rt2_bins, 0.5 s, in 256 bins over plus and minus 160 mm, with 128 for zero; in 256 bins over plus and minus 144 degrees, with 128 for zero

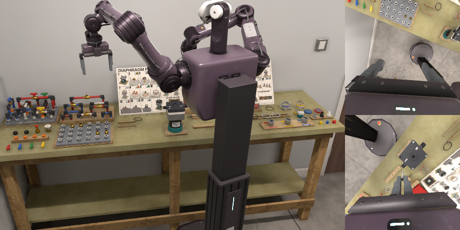R 409 -41 302, 0 0 -100, 85 53 0, 7. L 314 467 496, 0 0 -100, 0 -100 0, 110. Base. Camera -1135 756 1064, 80 -36 -49, -41 -91 0

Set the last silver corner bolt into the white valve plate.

0 106 155 94 128 128 138 255 128 128 128 128 128 128 0 128 128 128
